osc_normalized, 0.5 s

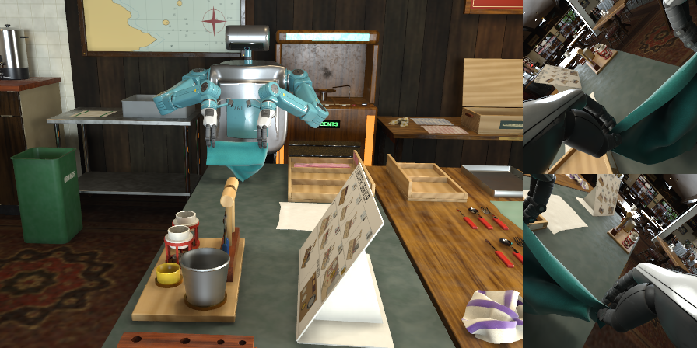R 597 -101 168, 0 0 -100, 100 5 0, 1, tips 16 39 123, 21 54 125, 4 54 124. L 597 98 166, 0 0 -100, -100 5 0, 0, tips 16 -41 123, 21 -55 125, 4 -55 125. Base. Camera 2459 190 601, -96 -5 -28, -5 100 1

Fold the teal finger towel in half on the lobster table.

[-0.208, 0.001, -0.385, 0.000, 0.000, 0.000, 1.00, 0.000, 0.000, 0.000, 0.000, 0.000, 0.000, 0.000, 0.000, 0.000, -0.209, 0.000, -0.385, 0.000, 0.000, 0.000, 1.00, 0.000, 0.000, 0.000, 0.000, 0.000, 0.000, 0.000, 0.000, 0.000, 0.000, 0.000, 0.000]
